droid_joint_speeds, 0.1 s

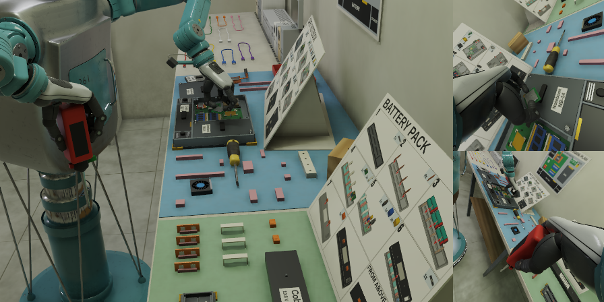R joints 3 63 48 118 111 -102 -24, 335 -395 239, -2 15 -99, 62 78 10, 35, tips 14 13 124, 19 63 125, 4 64 125. L joints 109 49 -117 132 43 -60 82, 450 145 74, -2 0 -100, -95 31 2, 12, tips 18 -28 107, 18 -65 108, 7 -44 63. Torso joints 248. Base. Camera 818 -1144 624, -24 86 -45, 97 24 -5

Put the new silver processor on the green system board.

[0.00, -0.01, 0.02, 0.01, 0.00, -0.01, 0.00, 0.79, 0.000, 0.000, 0.000, 0.000, 0.000, 0.000, 0.000, 0.000, 0.000, -0.06, 0.39, -0.03, 0.11, -0.03, -0.48, 0.50, 1.00, 0.000, 0.000, 0.000, 0.000, 0.000, 0.000, 0.000, 0.000, 0.000, 0.001, 0.000, 0.000, 0.00]
